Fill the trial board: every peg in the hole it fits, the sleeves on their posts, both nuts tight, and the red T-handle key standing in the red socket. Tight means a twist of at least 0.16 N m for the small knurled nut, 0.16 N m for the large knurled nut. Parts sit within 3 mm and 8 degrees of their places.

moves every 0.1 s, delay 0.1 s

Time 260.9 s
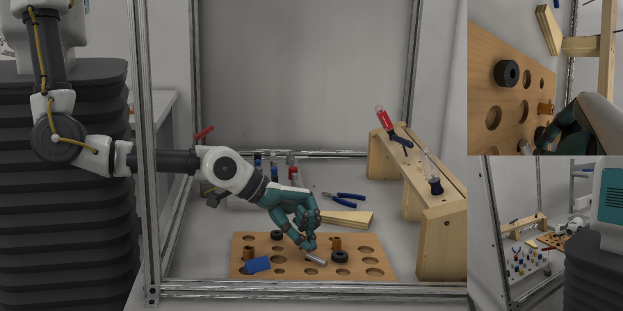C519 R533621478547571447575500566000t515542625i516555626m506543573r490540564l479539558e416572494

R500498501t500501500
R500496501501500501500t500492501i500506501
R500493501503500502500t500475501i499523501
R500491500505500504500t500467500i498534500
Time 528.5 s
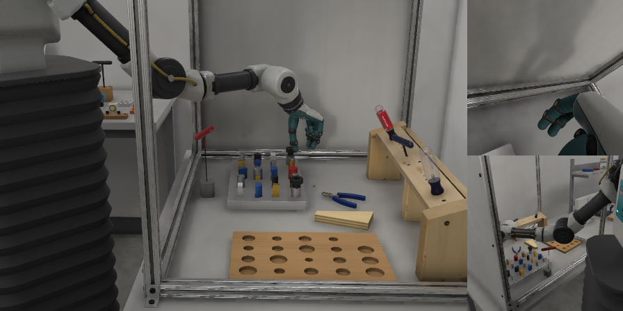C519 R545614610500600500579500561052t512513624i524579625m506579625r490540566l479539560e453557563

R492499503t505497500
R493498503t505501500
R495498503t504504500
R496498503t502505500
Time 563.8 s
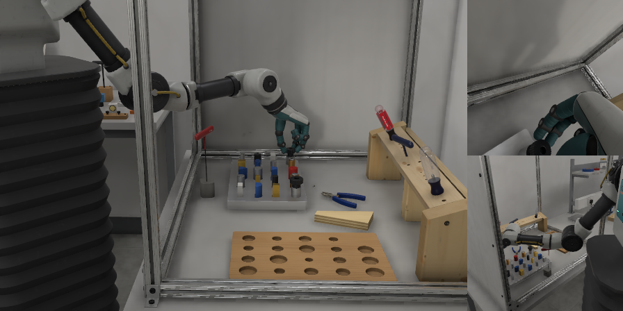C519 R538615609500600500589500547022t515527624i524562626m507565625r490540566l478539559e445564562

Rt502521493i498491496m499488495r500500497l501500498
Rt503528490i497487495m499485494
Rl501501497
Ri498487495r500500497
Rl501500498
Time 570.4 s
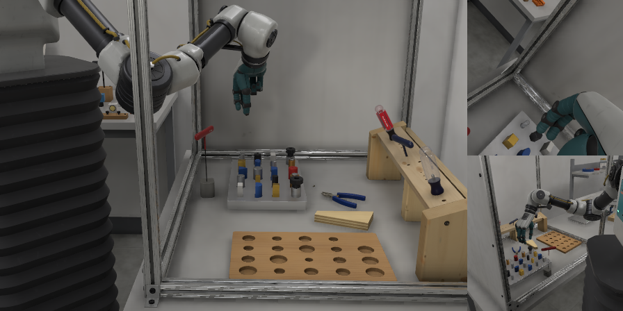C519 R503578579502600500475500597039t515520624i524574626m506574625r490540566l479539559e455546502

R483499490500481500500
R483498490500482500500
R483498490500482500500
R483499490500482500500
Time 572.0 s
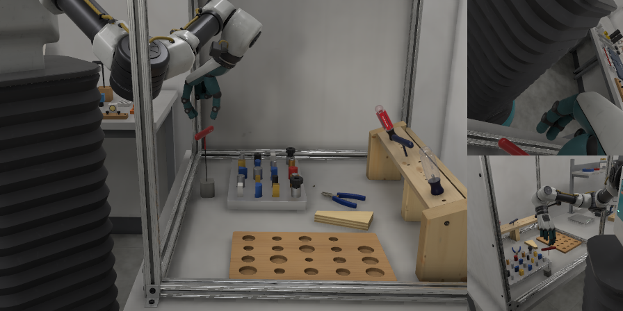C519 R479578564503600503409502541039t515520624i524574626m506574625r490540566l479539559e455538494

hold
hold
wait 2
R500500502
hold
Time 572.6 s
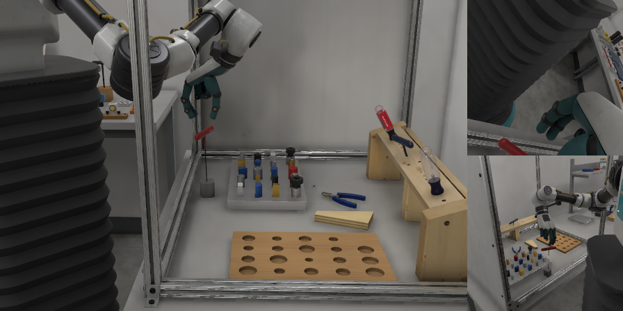C519 R480578564503600503409502541039t515520624i524574626m506574625r490540566l479539559e455539494

hold
hold
R499504501500501500500t500503500i500498500m500498500
R499510500500502500500t501516497i499491499m500492498r500500498l500501499
R499513500500503500500t501505499i500497499m500497499r499500500l500501500
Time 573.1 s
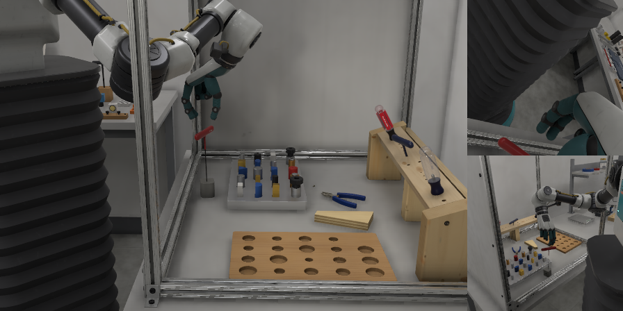C519 R480580564503600503409501542036t515521624i524573626m506573625r490540566l479539559e454540494

R500513501t502518496i499490498m500490497r500500498l500501499
R500512502500501500500t500494502i501501501m500501501r500500501l500500501
R499510502t499494502
R499509501
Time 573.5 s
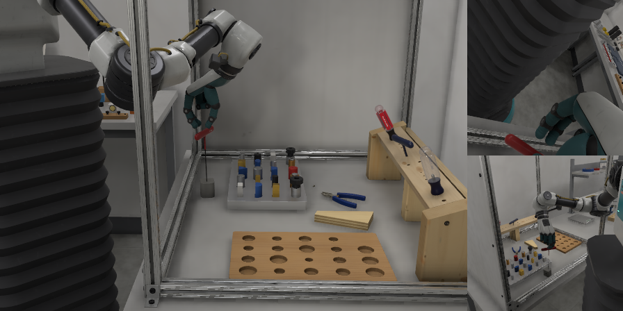C519 R480585564503600503410501545020t516532623i523566625m506566624r490540565l479539559e451544496

R499508501500500500500i500502500
R500505501
hold
hold
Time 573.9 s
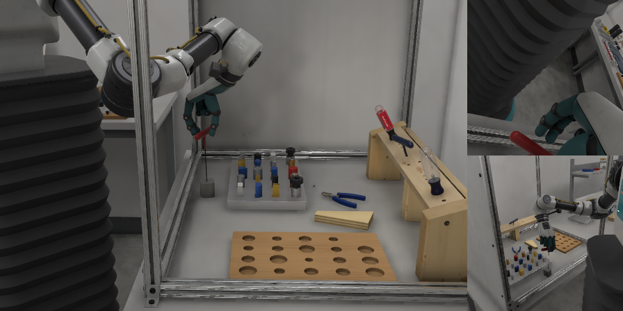C519 R480589564503600503410501545030t515525624i524569625m506569625r490540566l479539560e450547497

hold
Rt500506500i500495500m500495500
hold
Ri500495500
Rt500505500i500494500m500495500
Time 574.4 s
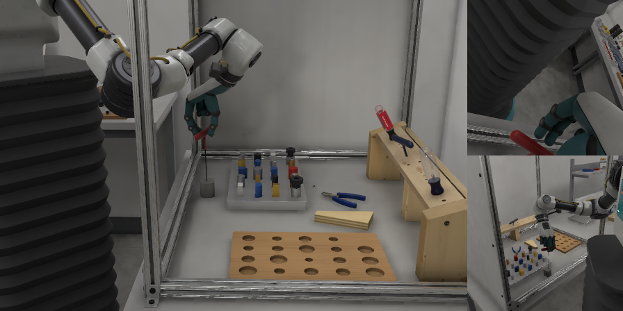C519 R480589564503600503410501545020t515530624i524565626m506565625r490540566l479539560e450547497

Rt500504500i500495500m500495500
Rt500504500i500494500m500495500
Rt500505500i500494500m500495500
Rt500505500i500494500m500495500
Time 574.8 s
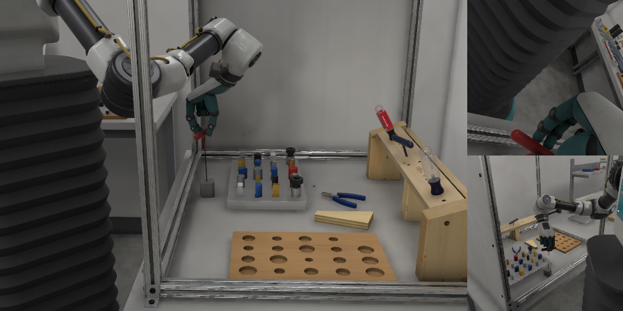C519 R480589564503600503410501545010t515534625i524559626m506559625r490540566l479539560e450547497

Rt500501500i500498500m500499500
R499499501t501506498i499497499m500499499
Rt501511496i499496498m500497498r500500497l500500498
Rt501513495i499494497m500495497
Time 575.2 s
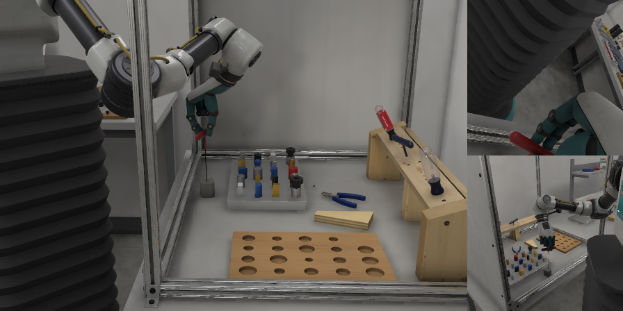C519 R480589564503600503410501545009t515534625i524557626m506559625r490540565l479539559e450546497

Rt501512496r500500497l501500497
R499497501t501512497i498493498m500494498r500500497l501501497
R499493500
R499490500r500500497l500500498
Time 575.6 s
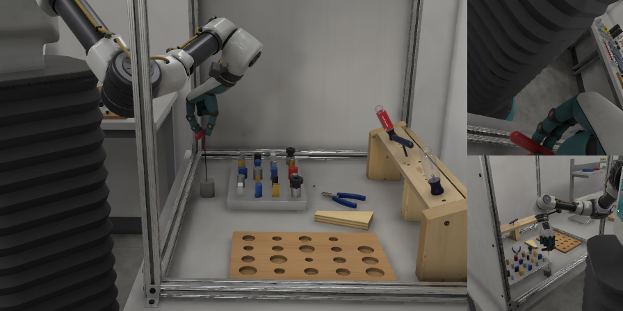C519 R480588564503600503411501545008t515535625i524557626m507558625r490540561l479540555e450546496

R499489500r500500497l500500498
R499489501
R499489501t502513496r500501497l500501498
R499489501
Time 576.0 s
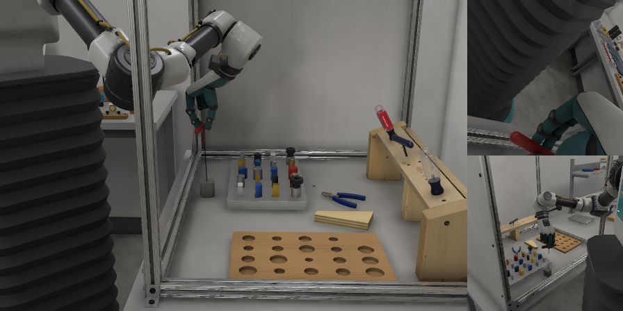C519 R480584564503600503410501545008t515535625i523557626m507558626r490540558l479540553e452542494

R499489501
R499489500m499494497r499501499l500501498
R499489500
R500488500
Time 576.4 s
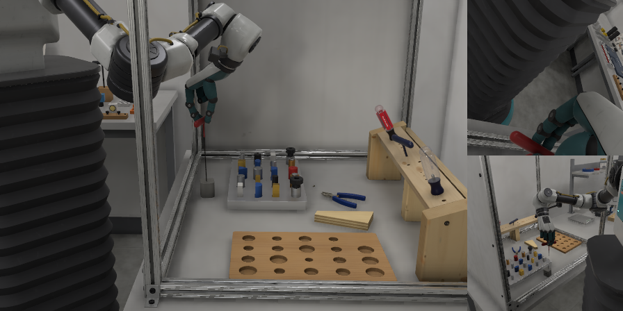C519 R479579564503600503410501545008t515535625i523557626m506558625r490542557l478542551e454538493

R500487501r500502499
R499486501
R498486500
R499489500
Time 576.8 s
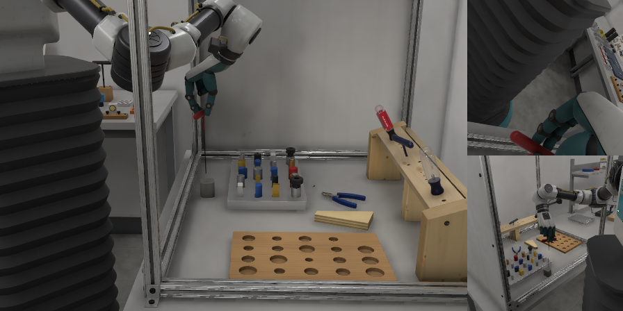C519 R479574563503600503410501545008t515535625i523557626m506558625r490543556l478542551e456532490

hold
hold
hold
R506498504500503500500
R513498506500506500500
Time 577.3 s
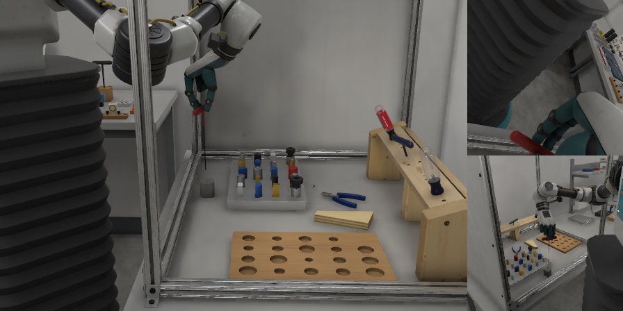C519 R480573563503600503411501545008t515535625i523557626m506558625r490543556l478542551e457531491

R520499508499509501500
R526500510498511501500
R529499512498513500500
R530498512498514500500
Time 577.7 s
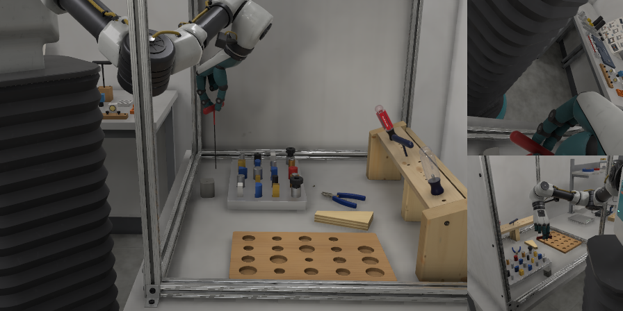C519 R489573567502600501418501557008t515535625i523557626m506558625r490543556l478542551e458540500

R531498511498514500500
R532498511499514500500
R531498512499514500500
R531498512498514500500
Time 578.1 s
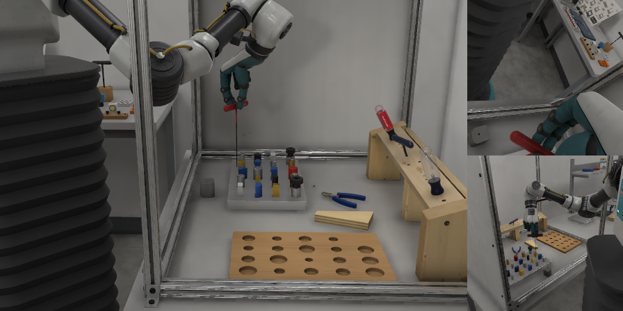C519 R503573571501600499431501573008t515535625i523557626m506558625r490543556l478542551e462545511

R531498511498514500500
R531498511498514500500
R531498511498514500500
R530498511498513500500
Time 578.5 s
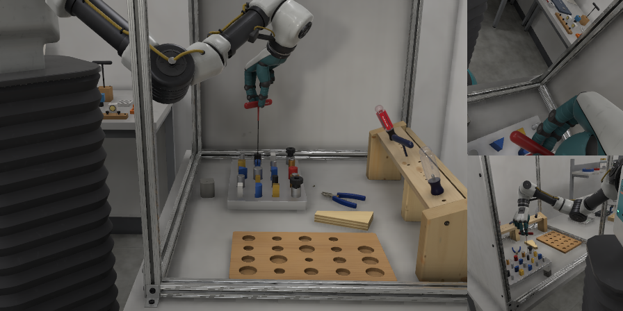C519 R516573575499600497448502585008t515535625i523557626m506558625r490543556l478542551e466546525

R530498511498514499500
R530497511499514499500
R529497510499513499500
R527497509499512499500
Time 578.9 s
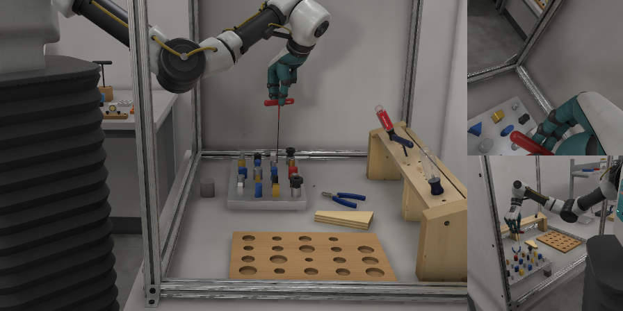C519 R530573580497600495466504594008t515535625i523557626m506558625r490543556l478542551e471542537

R521498507499509499500
R514498504499506499500
R506498502499503499500
hold
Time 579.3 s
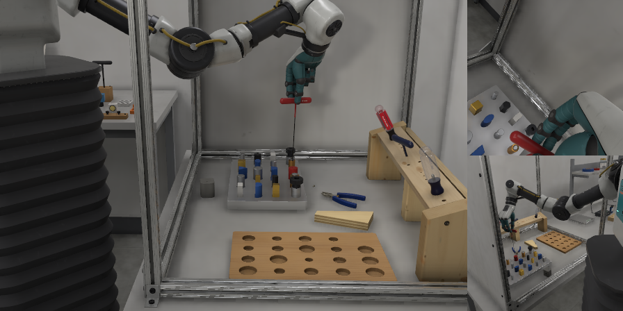C519 R538573582496600494477505597008t515535625i523557626m506558625r490543556l478542551e474538543

hold
hold
hold
hold
R498497499
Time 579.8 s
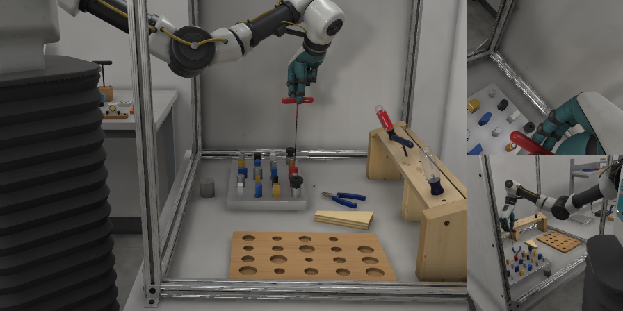C519 R538573582496600494477505597008t515535625i523557626m506558625r490543556l478542551e474538543

hold
Rt501513496m500495498
hold
hold
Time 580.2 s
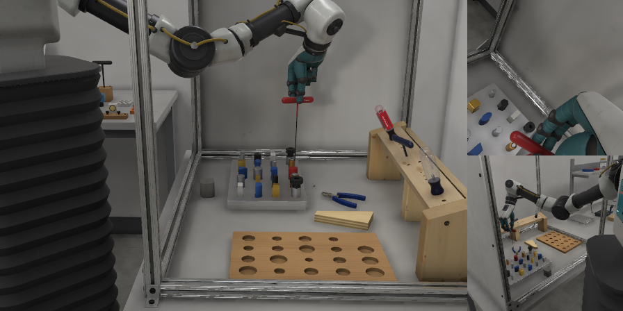C519 R538573582496600494477505597008t515535625i523557626m506558625r490543556l478542551e474538543

R496500497501501500500
R494502495502501499500
R493503494502501499500
R494503495502500499500
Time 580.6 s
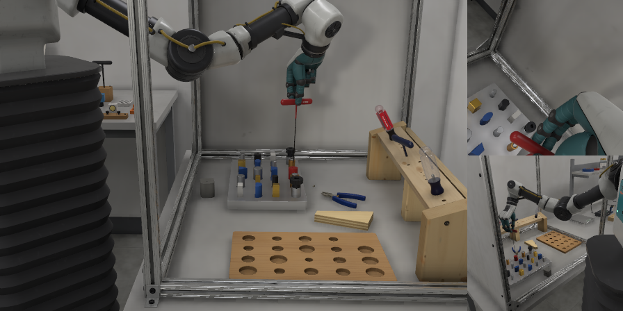C519 R537574580497600496478504598008t515535625i523557626m506558625r490543556l478542551e472540538

R496504498
R498504500
hold
hold
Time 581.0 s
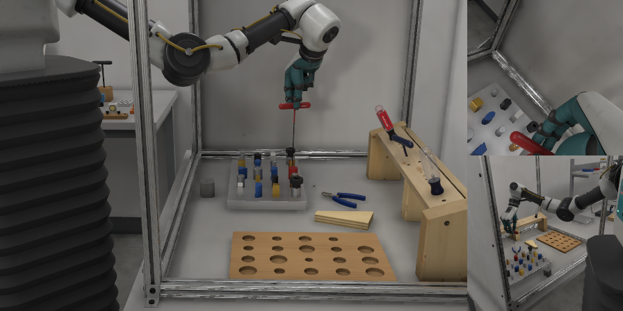C519 R536576580498600497478503598008t515535625i523557626m506558625r490543556l478542551e471541537

hold
R498498499
hold
hold
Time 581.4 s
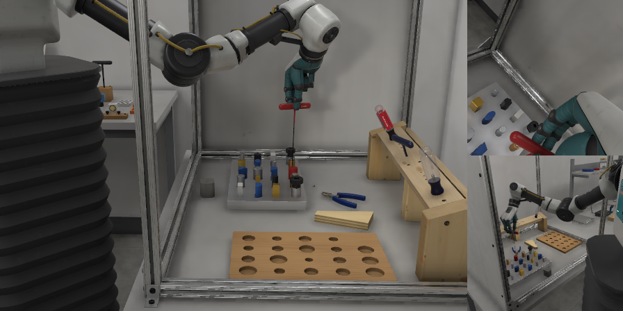C519 R536576580498600497478503598008t515535625i523557626m506558625r490543556l478542551e471542537

R499498500
R500499501
hold
R499499501
hold
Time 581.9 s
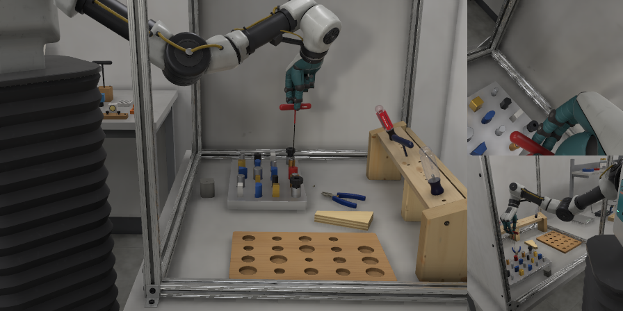C519 R537576580498600496478503598008t515535625i523557626m506558625r490543556l478542551e472541537

R499498500
R499498500
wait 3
R499498501
R499499501
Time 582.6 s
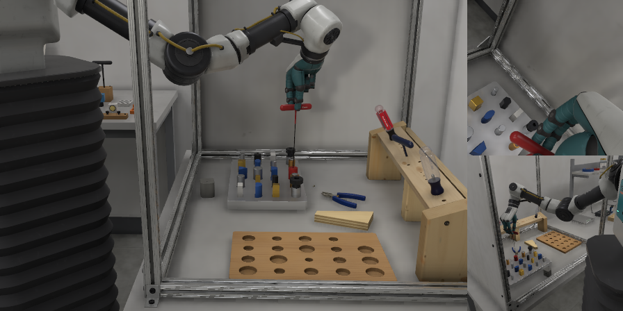C519 R537577580498600497478503598008t515535625i523557626m506558625r490543556l478542551e472541538

R498500501
R498501500
R498501500
R498501500
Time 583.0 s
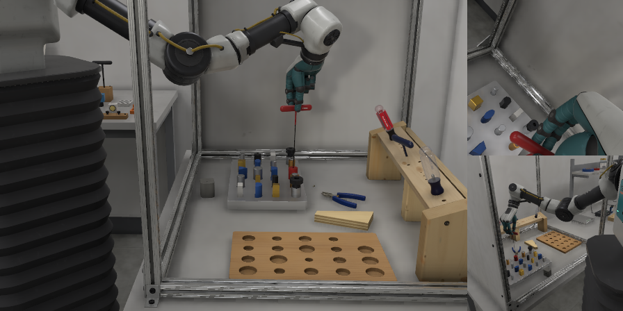C519 R537578580498600497478503597008t515535625i523557626m506558625r490543556l478542551e472541538

R498501500
hold
hold
hold
R497499500500501499500
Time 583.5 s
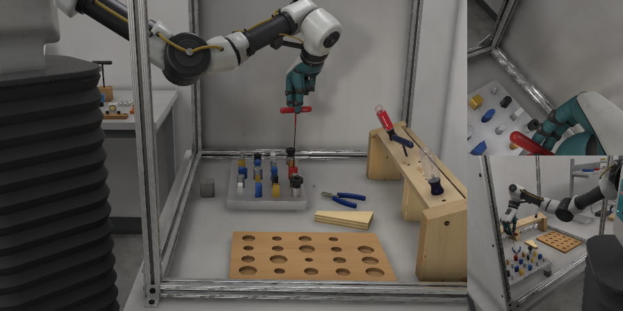C519 R537578580498600497478503598008t515535625i523557626m506558625r490543556l478542551e471541538

R497500499501501499500
R497501498501500499500
R497502498
R497502499500500499500
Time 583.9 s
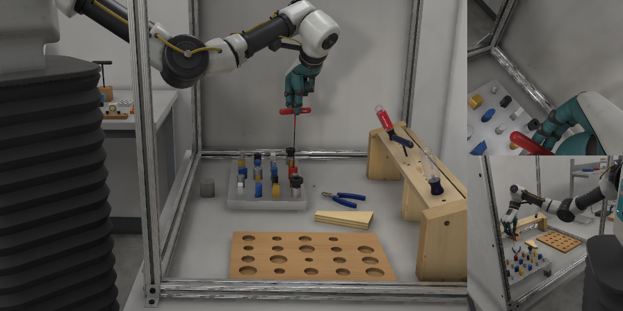C519 R537580580499600497478502598008t515535625i523557626m506558625r490543556l478542551e470543536

R498502500
R499503500
R498504501
R498503500
